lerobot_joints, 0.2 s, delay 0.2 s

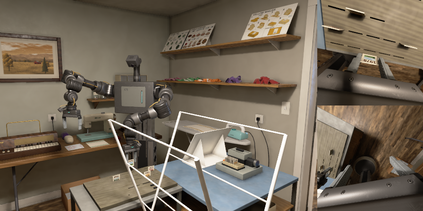R joints 113 27 -118 88 -73 21 150, 580 -256 1146, 0 0 -100, 0 -100 0, 110. L joints 79 17 -109 97 -69 -13 41, 464 123 906, 0 -1 -100, 78 -63 1, 49. Torso joints 873. Base. Camera 1836 760 1502, -94 -30 -14, -30 95 0
{"right_j1.pos": 112.6, "right_j2.pos": 26.9, "right_j3.pos": -118.1, "right_j4.pos": 88.4, "right_j5.pos": -73.1, "right_j6.pos": 20.6, "right_j7.pos": 149.6, "right_grip.pos": 100, "left_j1.pos": 78.9, "left_j2.pos": 16.6, "left_j3.pos": -108.9, "left_j4.pos": 97.4, "left_j5.pos": -68.9, "left_j6.pos": -13.4, "left_j7.pos": 41.0, "left_grip.pos": 45, "t1.pos": 872.9, "forward.pos": 0.0, "left.pos": 0.0, "turn_left.pos": 0.0}

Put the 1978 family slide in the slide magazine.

{"right_j1.pos": 112.7, "right_j2.pos": 26.7, "right_j3.pos": -118.1, "right_j4.pos": 88.3, "right_j5.pos": -73.2, "right_j6.pos": 20.7, "right_j7.pos": 149.7, "right_grip.pos": 100, "left_j1.pos": 88.3, "left_j2.pos": 26.9, "left_j3.pos": -112.0, "left_j4.pos": 110.9, "left_j5.pos": -68.7, "left_j6.pos": -9.4, "left_j7.pos": 43.5, "left_grip.pos": 41, "t1.pos": 872.2, "forward.pos": 0.0, "left.pos": 0.0, "turn_left.pos": 0.0}
